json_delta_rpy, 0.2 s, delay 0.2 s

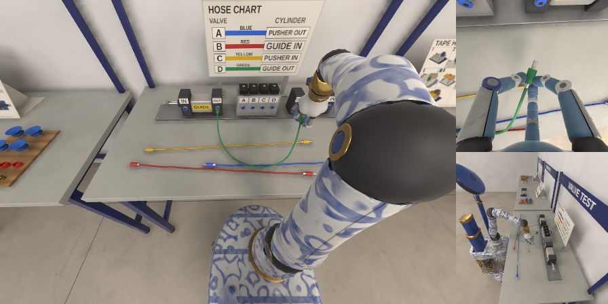R 486 -150 97, 30 -15 -94, -53 -84 -4, 7, tips 0 -19 146, 6 5 144, -6 5 142. Base. Head 0 53. Camera 15 151 505, 61 0 -79, 0 -100 0

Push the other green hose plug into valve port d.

{"arm": {"position": {"x": 14.1, "y": 27.4, "z": -1.7}, "rotation": {"roll": 0.2, "pitch": 0.0, "yaw": 7.6}, "grip": 0.00, "thumb": {"thumb_x": 0.0, "thumb_y": -1.2, "thumb_z": 1.0}, "index": {"index_x": 3.2, "index_y": 1.9, "index_z": 2.0}, "middle": {"middle_x": -2.9, "middle_y": 1.0, "middle_z": 2.0}}}
